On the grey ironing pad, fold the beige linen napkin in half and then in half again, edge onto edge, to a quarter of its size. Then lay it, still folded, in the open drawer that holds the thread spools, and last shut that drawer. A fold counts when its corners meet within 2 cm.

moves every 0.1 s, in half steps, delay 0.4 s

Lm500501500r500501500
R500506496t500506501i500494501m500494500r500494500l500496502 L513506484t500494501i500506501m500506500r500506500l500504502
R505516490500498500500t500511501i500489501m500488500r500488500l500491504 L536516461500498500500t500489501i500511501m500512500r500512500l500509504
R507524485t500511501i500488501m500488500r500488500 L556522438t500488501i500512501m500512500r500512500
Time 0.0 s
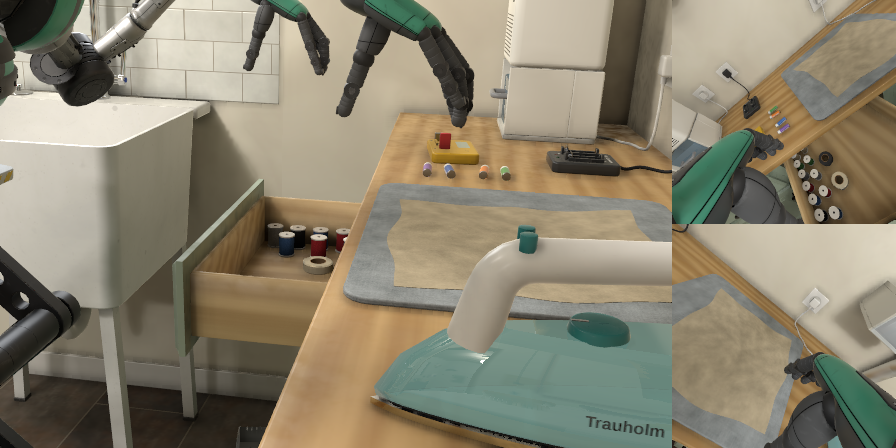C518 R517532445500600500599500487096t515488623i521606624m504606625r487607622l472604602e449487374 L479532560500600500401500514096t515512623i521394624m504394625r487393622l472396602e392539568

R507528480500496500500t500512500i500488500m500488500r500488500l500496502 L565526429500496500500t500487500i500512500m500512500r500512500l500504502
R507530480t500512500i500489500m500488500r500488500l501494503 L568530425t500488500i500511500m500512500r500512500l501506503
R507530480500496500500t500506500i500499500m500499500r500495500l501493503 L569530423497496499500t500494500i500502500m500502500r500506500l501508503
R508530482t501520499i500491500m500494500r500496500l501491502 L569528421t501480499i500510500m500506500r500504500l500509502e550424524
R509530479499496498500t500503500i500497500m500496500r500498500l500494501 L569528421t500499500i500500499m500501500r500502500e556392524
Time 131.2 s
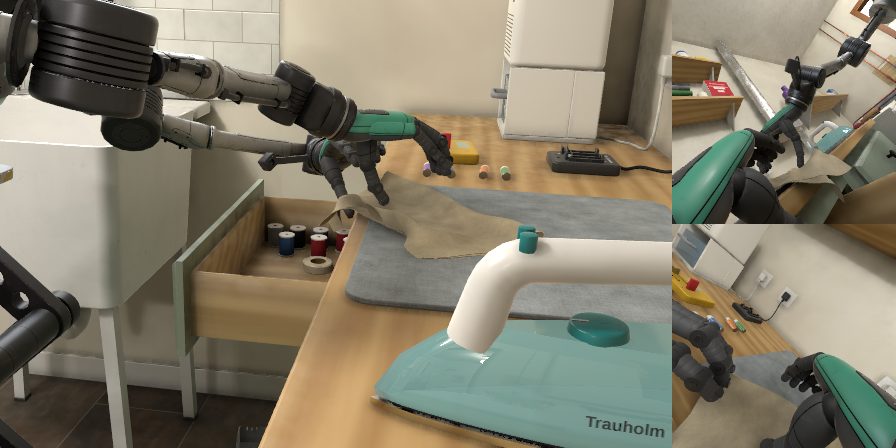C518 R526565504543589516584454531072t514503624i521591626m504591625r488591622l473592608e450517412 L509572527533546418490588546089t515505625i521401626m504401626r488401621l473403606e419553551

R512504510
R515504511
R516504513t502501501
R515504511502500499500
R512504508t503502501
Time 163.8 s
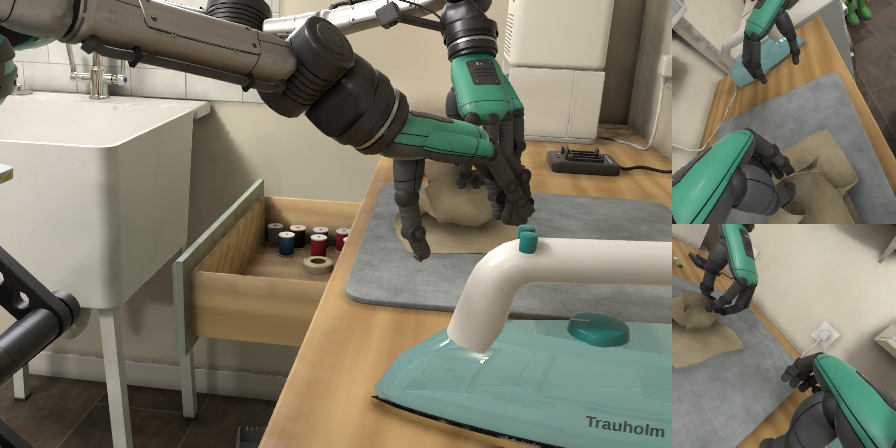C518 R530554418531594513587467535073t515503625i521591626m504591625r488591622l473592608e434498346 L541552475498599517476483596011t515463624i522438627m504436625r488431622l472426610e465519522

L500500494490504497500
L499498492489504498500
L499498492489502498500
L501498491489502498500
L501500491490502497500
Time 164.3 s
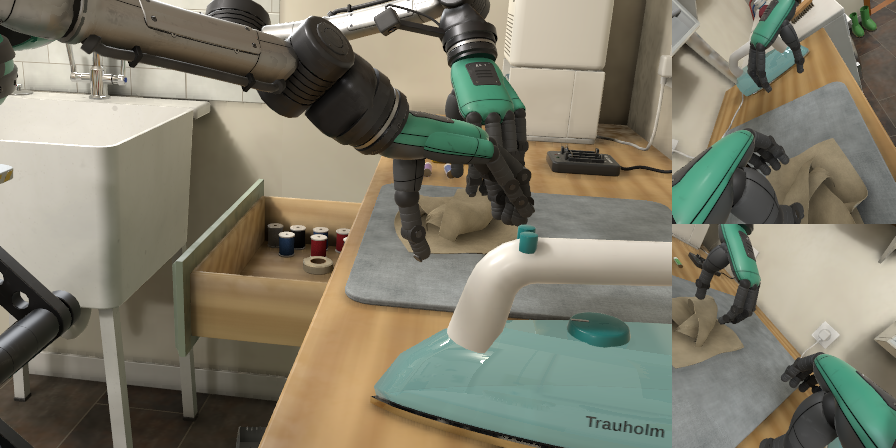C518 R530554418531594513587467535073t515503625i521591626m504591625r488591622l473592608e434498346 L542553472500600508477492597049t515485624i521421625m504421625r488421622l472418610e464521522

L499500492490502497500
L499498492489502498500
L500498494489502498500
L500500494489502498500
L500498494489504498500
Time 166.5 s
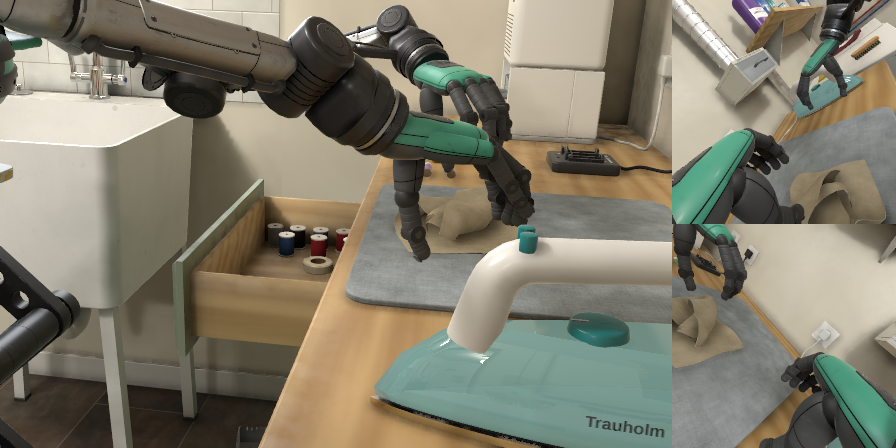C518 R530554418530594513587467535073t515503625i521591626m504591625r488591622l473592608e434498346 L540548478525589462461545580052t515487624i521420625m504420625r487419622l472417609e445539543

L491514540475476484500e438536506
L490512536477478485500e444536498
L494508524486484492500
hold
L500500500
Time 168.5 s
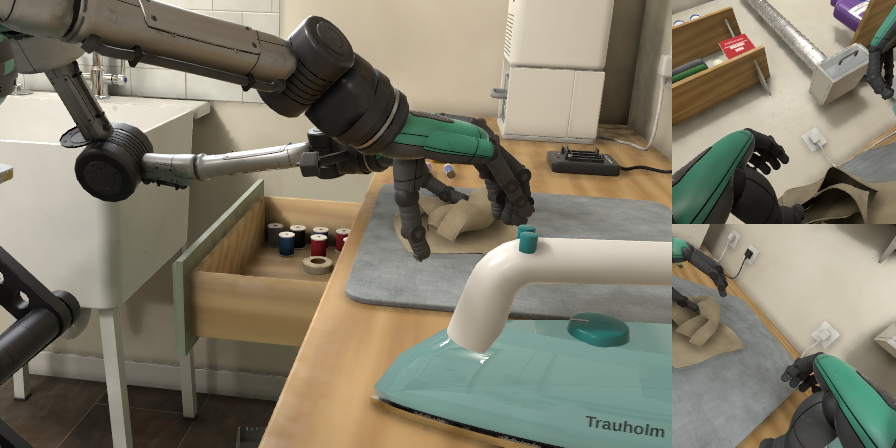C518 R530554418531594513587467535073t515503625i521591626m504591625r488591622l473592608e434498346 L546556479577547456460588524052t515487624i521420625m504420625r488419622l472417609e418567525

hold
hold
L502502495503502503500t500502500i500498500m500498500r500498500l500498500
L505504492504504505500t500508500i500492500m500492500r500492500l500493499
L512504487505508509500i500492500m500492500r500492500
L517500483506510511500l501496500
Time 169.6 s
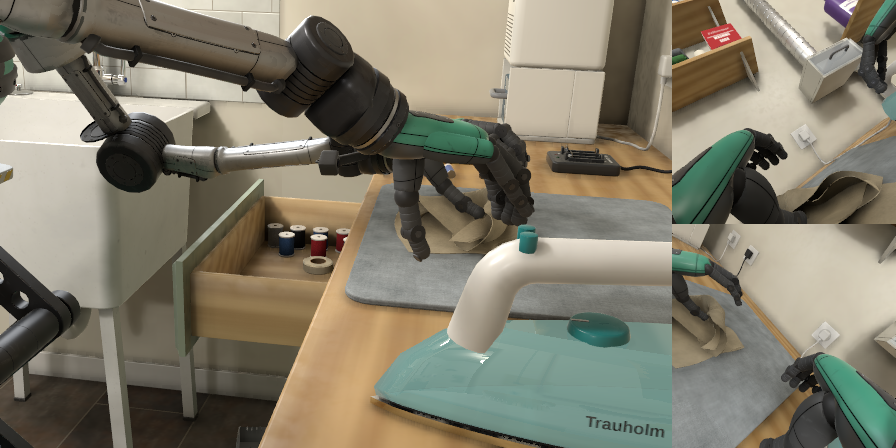C518 R530554418531594513587467535073t515503625i521591626m504591625r488591622l473592608e434498346 L551558475572552455457585530067t515494624i521412626m504412625r487412622l472410609e426564527

L511496489505506507500
hold
hold
hold
hold
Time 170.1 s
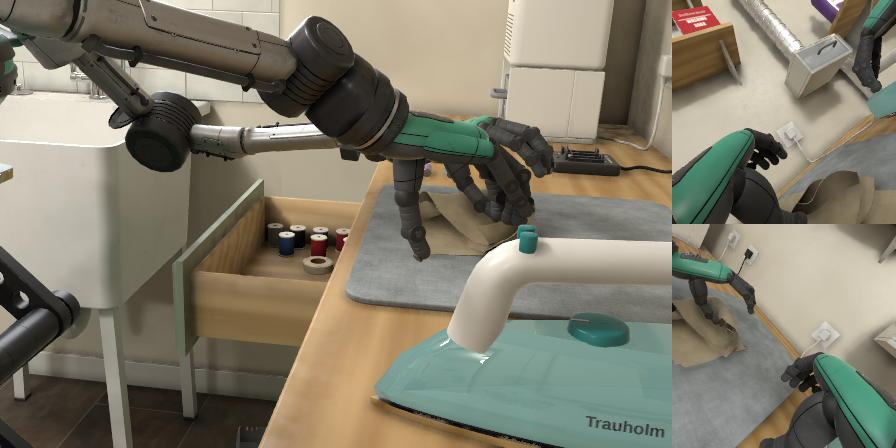C518 R530554418531594513587467535073t515503625i521591626m504591625r488591622l473592608e434498346 L557557471564561453452579538068t515495624i521412625m504412625r487411622l472409609e436556530

hold
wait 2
L496478500t500496500i500503500m500503500r500503500l500503501
L492458501503502501500t500491500i500508500m500509500r500508500l500509501
L492454495511506507500t500488500i500512500m500512500r500512500l500512500
L492470484519508512500t500499500i500503500m500504500r500506500l500505499
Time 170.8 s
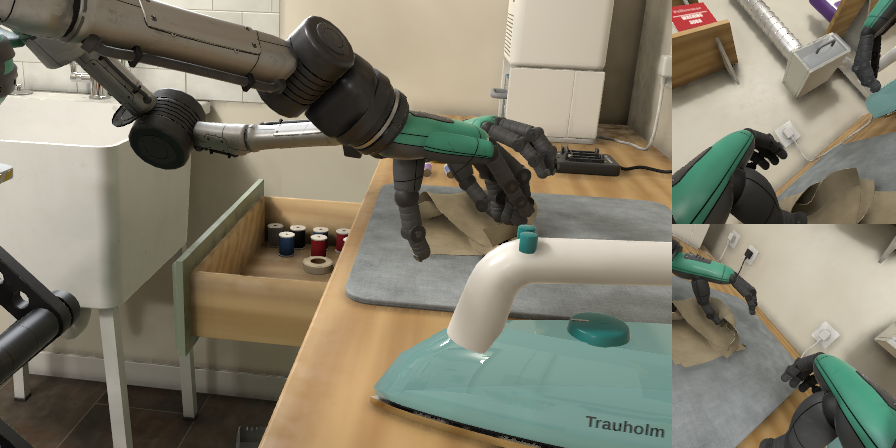C518 R530554418531594513587467535073t515503625i521591626m504591625r488591622l473592608e434498346 L557557470562563453451578540068t515495624i521412625m504412625r487411622l472409609e438555530

L495486476526510518500t501489499i500505500m500502500r500505500l500504499
L496498474527510522500t501500500i500503500m500502500l500502500
L496502474529512521500t500497500i500505500m500505500r500503500l500503500
L496502474529512521500t500491499i500506499
L498502473529512521500t502474494i500513497m500506498
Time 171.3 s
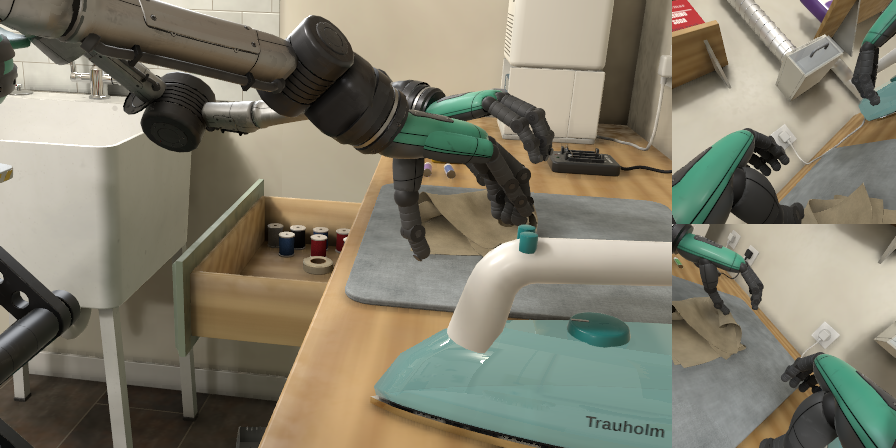C518 R530554418531594513587467535073t515503625i521591626m504591625r488591622l473592608e434498346 L556550469558569456449572547049t515485624i521422626m504422625r487422622l472420609e441550535

L498502471529512521500t500499500i500501500m500501500
L496504472531512520500t499509502i500495501
L496506472530512518500m500498501
L497510475532512516500
L499514479533512513500t500502500
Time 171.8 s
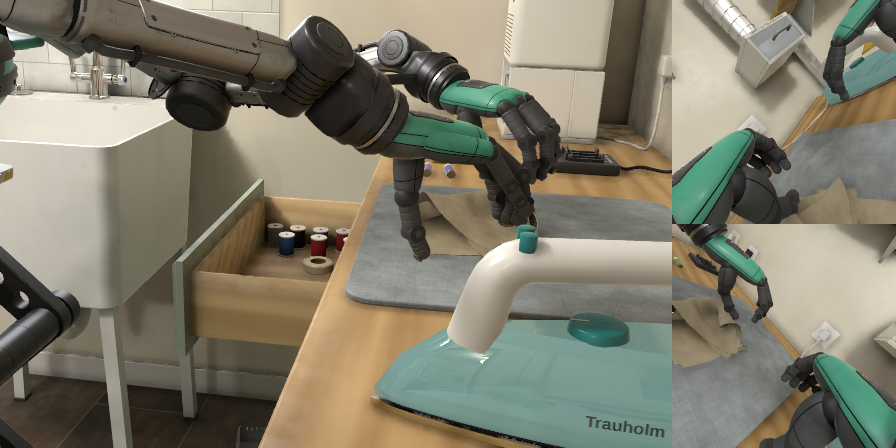C518 R530554418531594513587467535073t515503625i521591626m504591625r488591622l473592608e434498346 L554551463539588472443547567027t516471623i521431624m504427625r488425622l472423609e451540532

L499518479533514513500
L499520479532514511500
L498520477534514511500
L497518480532514511500
L498510488520510507500
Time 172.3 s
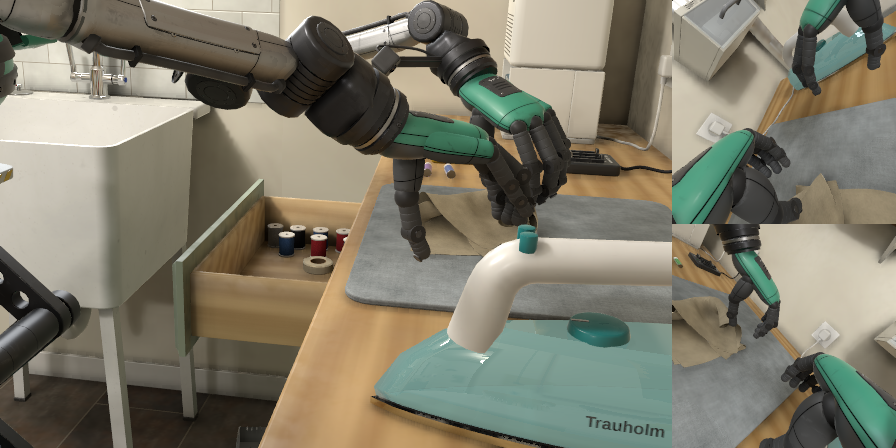C518 R530554418531594513587467535073t515503625i521591626m504591625r488591622l473592608e434498346 L553555457521598498446514583039t515480625i521426625m504426625r488425622l472423609e460530521

L499502496
hold
hold
hold
hold
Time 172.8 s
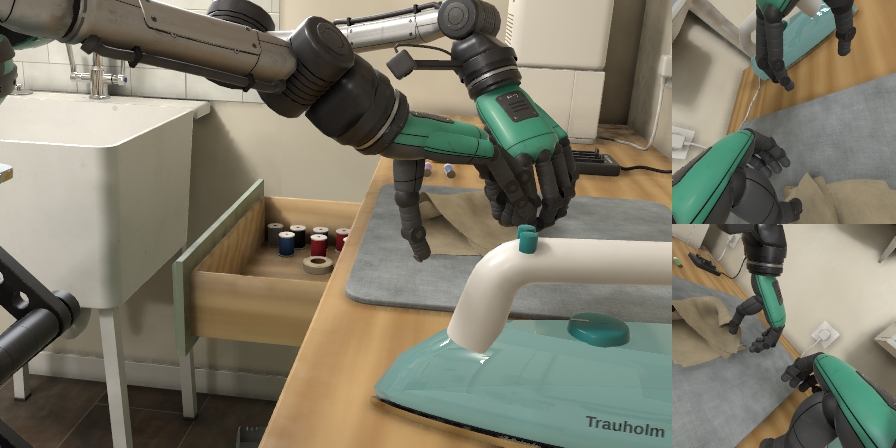C518 R530554418531594513587467535073t515503625i521591626m504591625r488591622l473592608e434498346 L553559454512597519455488588039t515480624i521426625m504426625r488425622l472423609e466521507

L497480516490500497500t500504500i500496500m500496500r500497500l500497500
L496462534479500495500
L493460554472498493500
L490470564467496491500
L487482569463496488500
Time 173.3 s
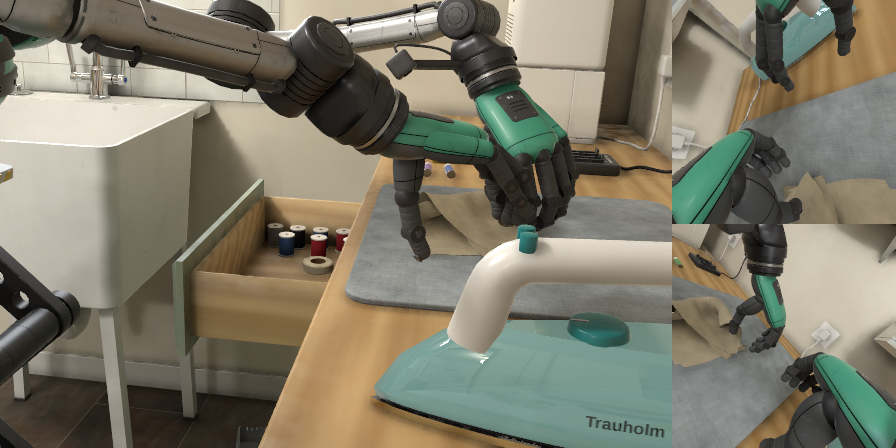C518 R530554418531594513587467535073t515503625i521591626m504591625r488591622l473592608e434498346 L552558454513597518455489589040t515480624i521426625m504426625r488425622l472423609e466521507

R501500504 L487492567463496488500
R509502518501500497500 L487498567463494488500
R520502537502500495500 L489498568463494488500e446538565
R533504558504502492500 L489498568463494488500
R543504574503504490500 L489500568465494487500
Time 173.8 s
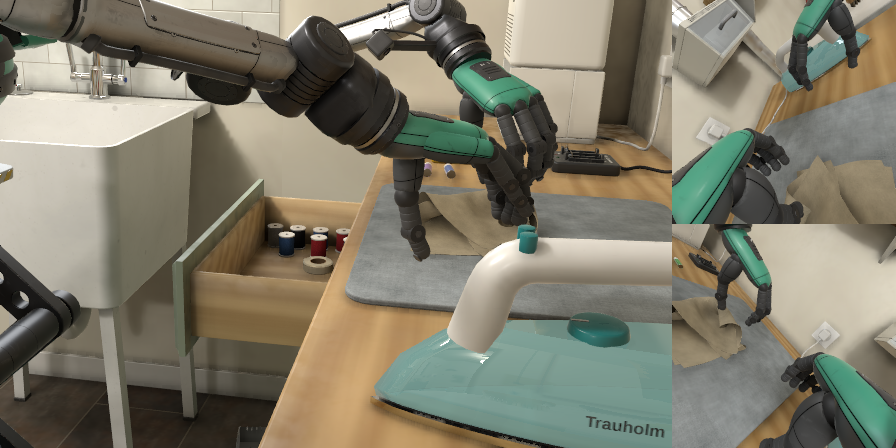C518 R530554418531594513587467535073t515503625i521591626m504591625r488591622l473592608e434498346 L550551467522597492454518587047t515484624i521422625m504422625r487422622l472420609e460529526

R546506583504504488500 L487502569465494487500
R547506585504504488500 L489502566465494487500
R545510579505504490500 L490500559468496489500
R541514570503502490500 L491502550473496491500
R536520557 L494502530483498494500
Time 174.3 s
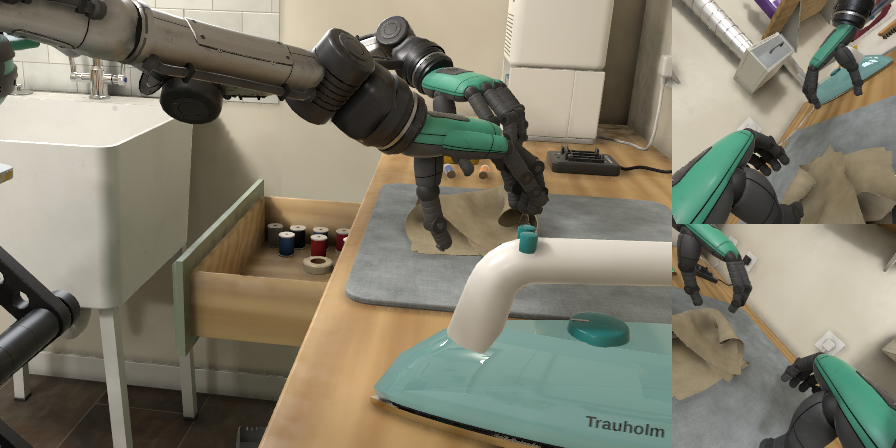C518 R538555431536592514586461533073t515503625i521591626m504591625r488591622l473592608e441502354 L547550483534587464454549574047t515484624i521422625m504422625r487422622l472420609e446540541

R530520546
R524518536501500497500
R518516525
R511510513
R504502505
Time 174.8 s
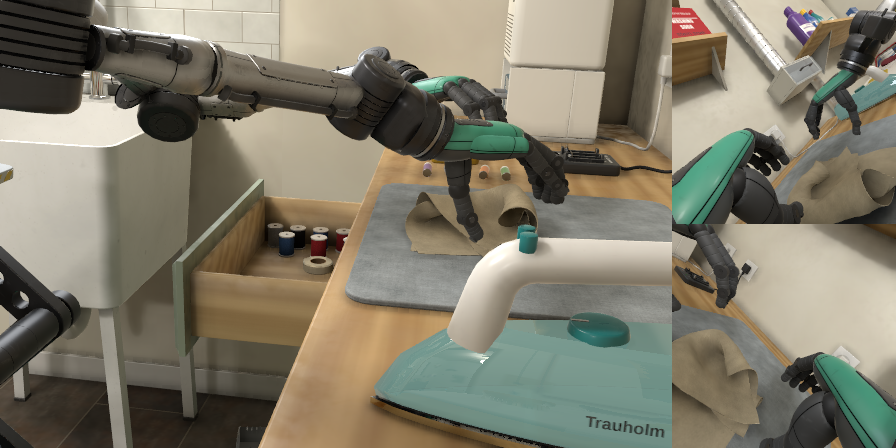C518 R549559449542589516584455531073t515503625i521591626m504591625r488591622l473592608e449510373 L545549494542573447458568560047t515484624i521422625m504422625r487422622l472420609e436548545

hold
hold
R500500500
R503508503
R507516508
R509520507
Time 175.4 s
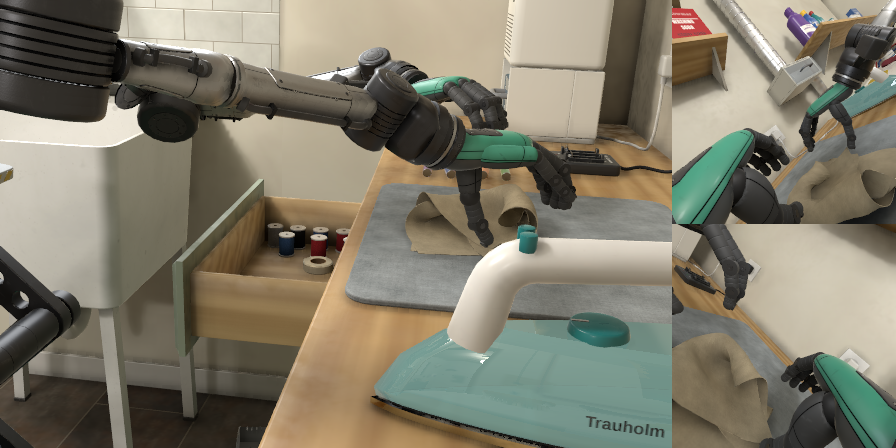C518 R552561454543589516583454531073t515503625i521591626m504591625r488591622l473592608e451512381 L545550494542573447457568560047t515484624i521422625m504422625r487422622l472420609e436548544

R507520506
R504516505
R501514502
R502512499
R504508499t502500500
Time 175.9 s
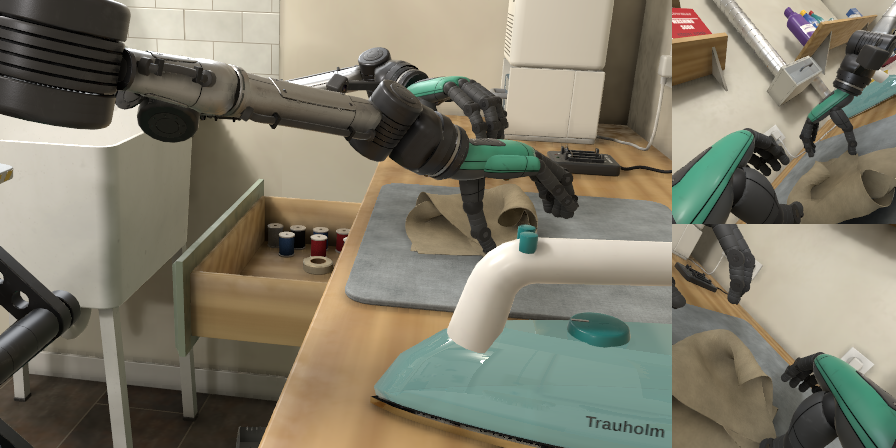C518 R554565455543589516583454531073t515503625i521591626m504591625r488591622l473592608e451514384 L545550494542574447457568560047t515484624i521422625m504422625r487422622l472420609e436548544

R504506500
R503504501t502499500
R497504499
R492502495
R485502493t502499500
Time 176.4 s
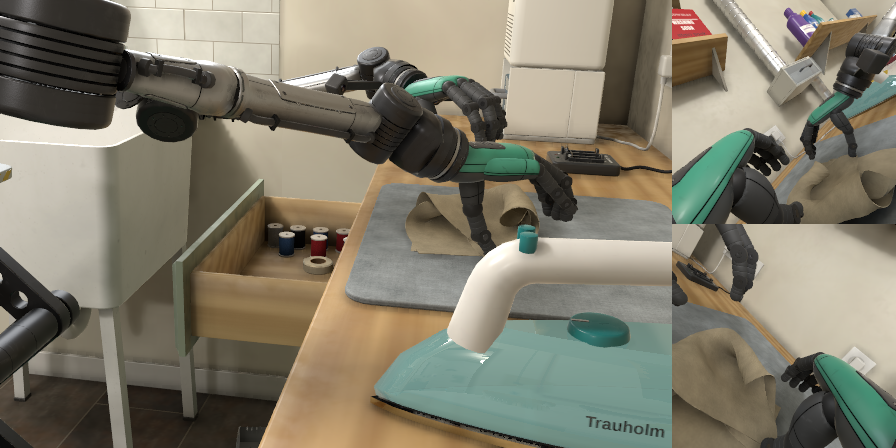C518 R554565456542589516583455531072t514503624i521591626m504591625r488591622l473592608e451514385 L545549494542573447457568560047t515484624i521422625m504422625r487422622l472420609e436548544

R478500493t502497500
R471502496
R469502497t501496500
R471502498
R474502499
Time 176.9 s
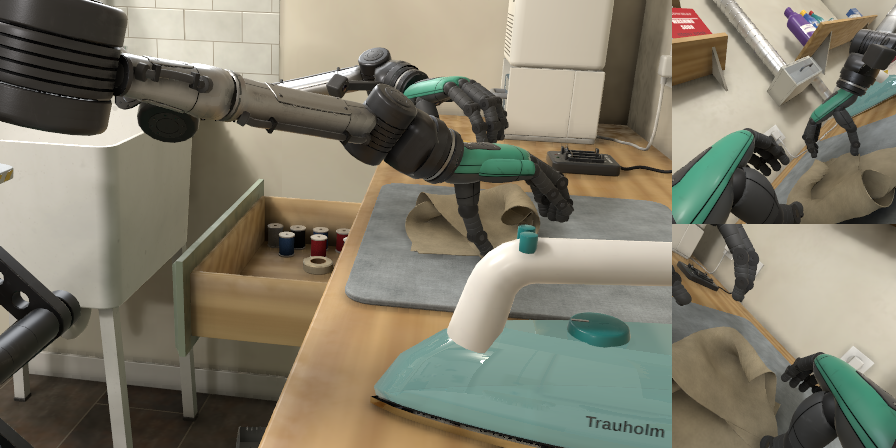C518 R552565455543589516583454531070t515505624i521591626m504591625r488591622l473592608e451515383 L546550494542574447457568560047t515484624i521422625m504422625r487422622l472420609e436548544

R484504497t500495499
Rt500494499
hold
Rt499493500
Rt499493500
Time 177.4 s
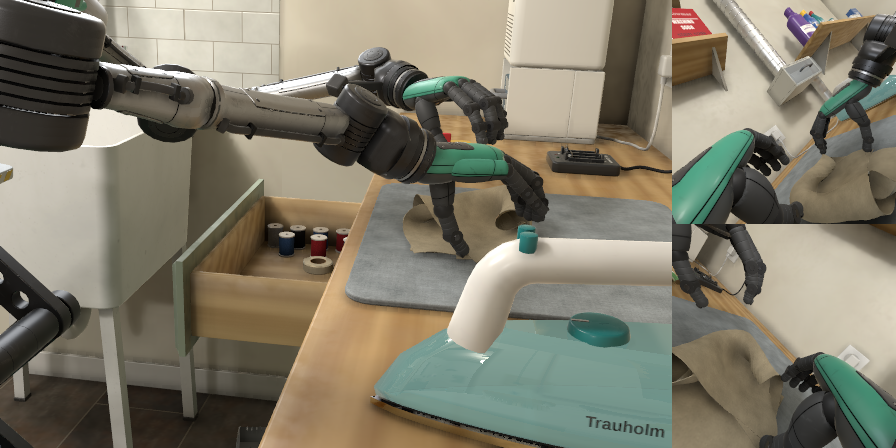C518 R545565454543589516583454531070t516505625i521591626m504591625r488591622l473592608e449516376 L545549494542573447457568560047t515484624i521422625m504422625r487422622l472420609e436548544

R497502499t499492499
R491502499
R483502500t499492499
R477502500t500492499
R471502502
R469502503
R468502506
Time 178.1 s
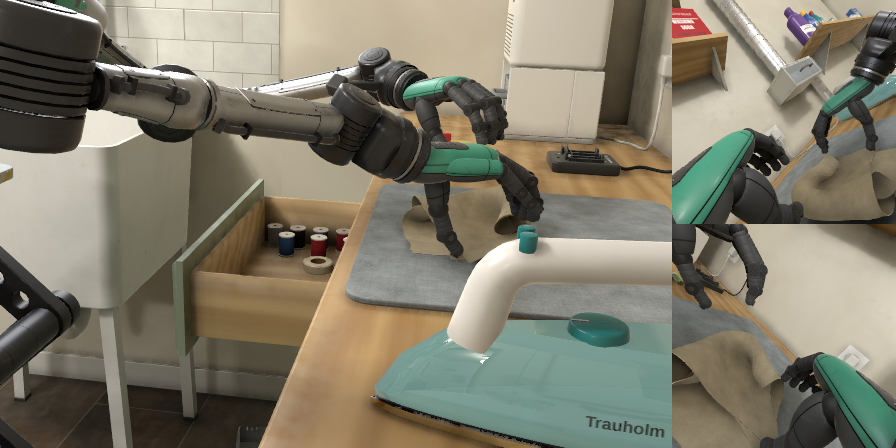C518 R544565454543589516583454531072t515503624i521591626m504591625r488591622l473592608e449516375 L545550494542574447457568560047t515484624i521422625m504422625r487422622l472420609e436548544

R470502511t501496500
R473502514
R482502515t502497500
R489502515t502498500
R493502515
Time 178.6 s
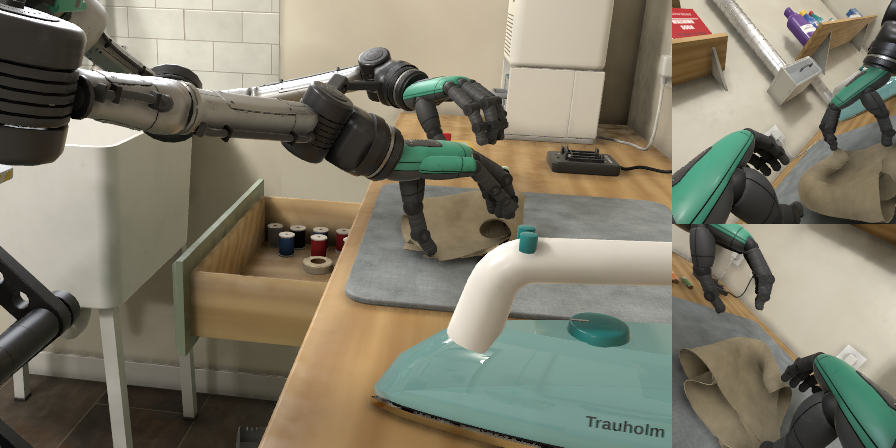C518 R536565455543589516583454531075t514500624i521591626m504591625r488591622l473592608e447517371 L545550494542573447457568560047t515484624i521422625m504422625r487422622l472420609e436548544

R497502514t503499500
R499502509
Rt504500500
Rt504501500
hold
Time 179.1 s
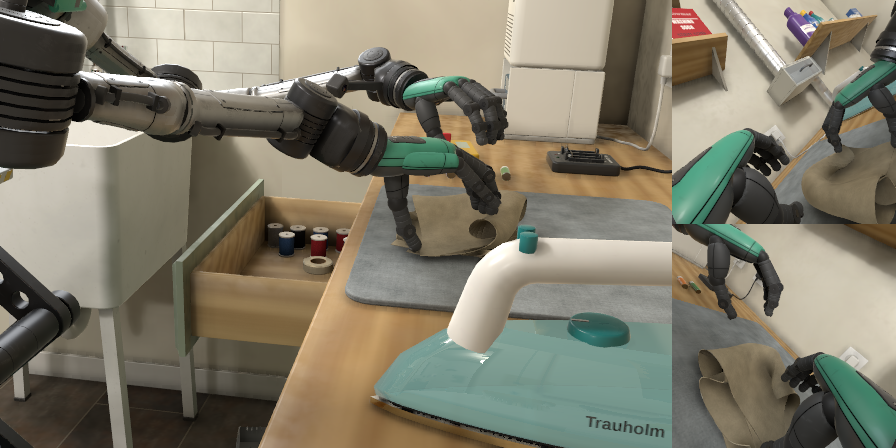C518 R533565458543589516583454531075t513500624i521591626m504591625r488591622l473592608e447518371 L545549494542574447457568560047t515484624i521422625m504422625r487422622l472420609e436548544

Rt503501500e511454507
Rt502501500e519416516
Re519404527
R500500500t501501500e512424527
hold
hold
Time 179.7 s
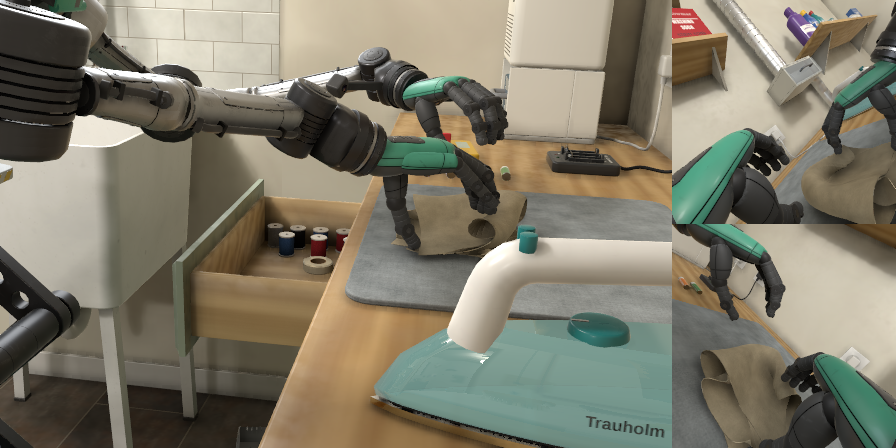C518 R533565459542589516583455531074t515502624i521591626m504591625r488591622l473592608e448514373 L545549494542574447457568560047t515484624i521422625m504422625r487422622l472420609e436548544

L500498500
hold
Rt500501501
R499500503t499506501i500498500m500496500r500497500l500496501e498516494
R496502506500496500500t499511500i500492500m500490500r500491500l500490501e492556478
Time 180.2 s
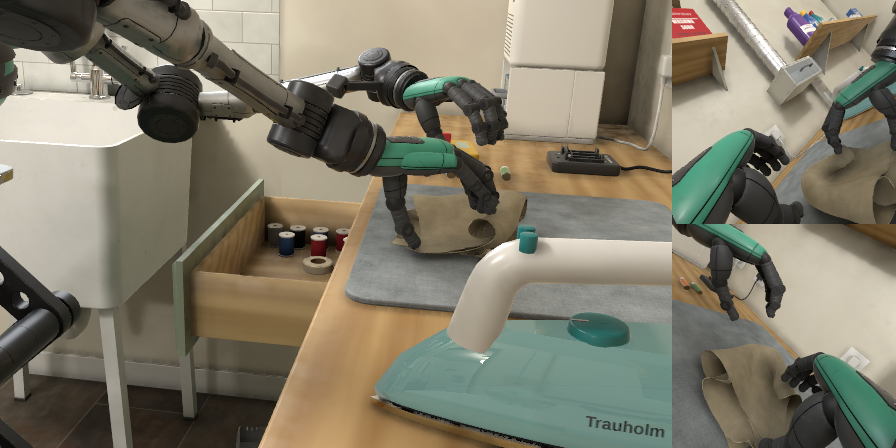C518 R533566459542589516584455531073t516503624i521591626m504591625r488591622l473592608e451499377 L545550494542574447457568560047t515484624i521422625m504422625r487422622l472420609e436548544

R496504500500494500500t499510500i500489500m500488500r500489500l500489500e482594464
R494506496502492499500t499509500i500489500m500488500r500489500l500492499e471612464
R496504489502492499500t499510500i500489500m500488500r500488500l500492499e468600471
R494504489501490497500t500509500i500488500m500489500r500488500l500496500e476560481
R493504494501490497500t500509500i500494500m500495500r500494499l500495500 L499500496500498500500
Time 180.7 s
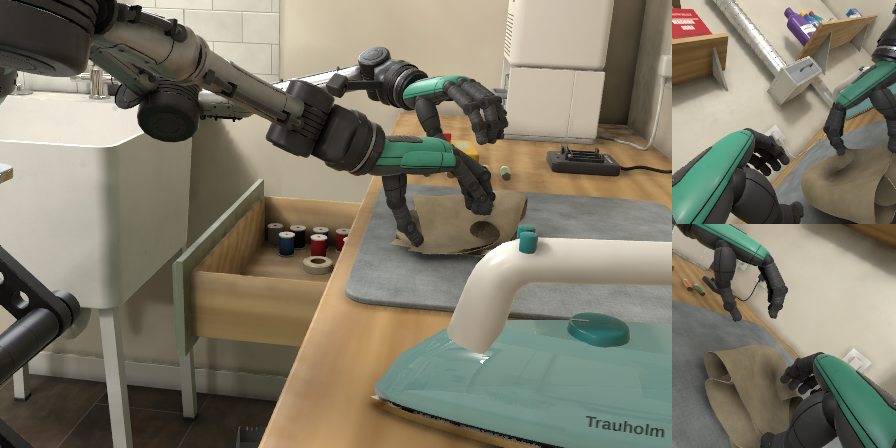C518 R532566460542589517583455533059t516510625i521585626m504584625r488585622l473583610e451504375 L545549494542573447457568560047t515484624i521422625m504422625r487422622l472420609e436548544

R494502500501490497500t500504500i500495500m500497500r500496499l500495500 L497502482497496499500
R492504501501490497500t500501500m500499500r500497500l500495500 L494504468495492498500
R493502498501490497500t501509497i500493498m500496499r500492500l500492500 L494504455495490498500
R492502496502490499500t500502500i500499500m500499500r500499500l500499500 L494504451497490497500
R493502498502490499500i500501500r500502500l500502500 L494504449496490495500
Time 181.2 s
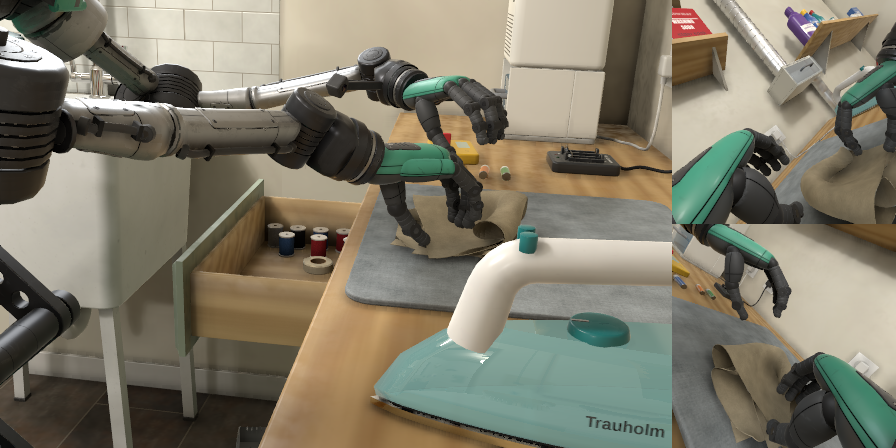C518 R531566458541589521580454539030t515524625i521570626m504569625r488570621l473573609e445522369 L545549494543573447457568560047t515484624i521422625m504422625r487422622l472420609e435548544

R493504498502490499500 L494508451496490495500
R493504498499490498500t500499500m500501500 L500512453496492495500
R495502498499492498500 L505518456497496497500
R495502498 L511522460497498499500
R495502498t500497500 L511522468
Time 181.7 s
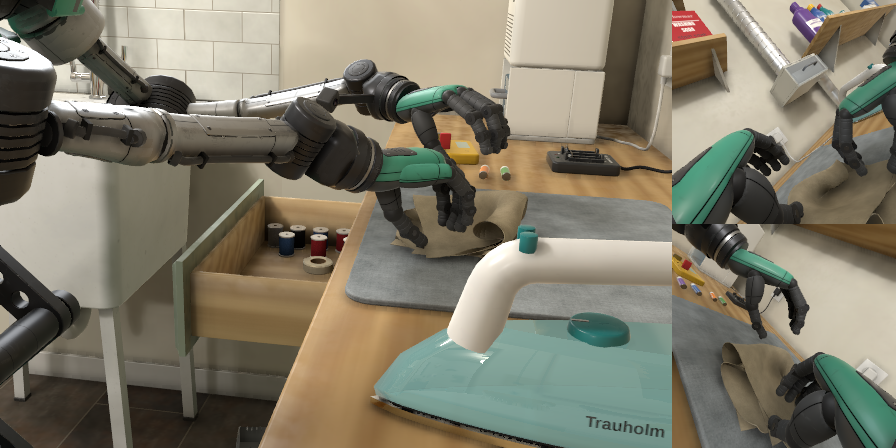C518 R529567458541588526575452545025t515527625i521567625m504566625r488567622l473569609e444522366 L545551482549570448454571553047t515484624i521422625m504422625r487422622l472420609e432552542

R495504498 L511518477
R497504497 L509512484
Rt500495501 L505506490
hold
Rt499494501
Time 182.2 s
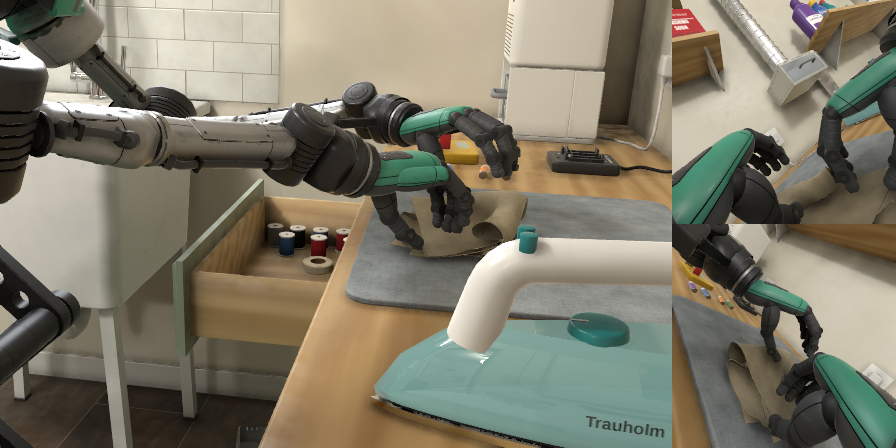C518 R527568458540587527573451549023t515529624i521567625m504567625r488568622l473570609e443521364 L547556472552568448454573550047t515484624i521422625m504422625r487422622l472420609e433555536

Rt499493502
L499500496
Rt499492502 L501502485
L502504471
Rt499491501 L506504466
L511502468
